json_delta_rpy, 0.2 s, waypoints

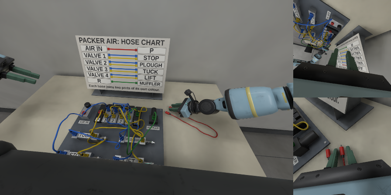R 533 -120 17, 38 64 -67, 85 -52 0, 25. L 463 522 253, 26 -70 -67, 94 34 0, 26. Base. Head 5 50. Camera 174 7 523, 64 6 -76, 9 -100 0

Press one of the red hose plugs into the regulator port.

{"right": {"position": {"x": -0.2, "y": 0.0, "z": -3.0}, "rotation": {"roll": -0.1, "pitch": 0.1, "yaw": 0.6}, "grip": 0.00}, "left": {"position": {"x": -0.1, "y": 0.2, "z": -1.3}, "rotation": {"roll": 0.1, "pitch": 0.1, "yaw": -0.2}}, "base": {"forward": -0.4, "left": -0.3, "turn_left": 0.0}}
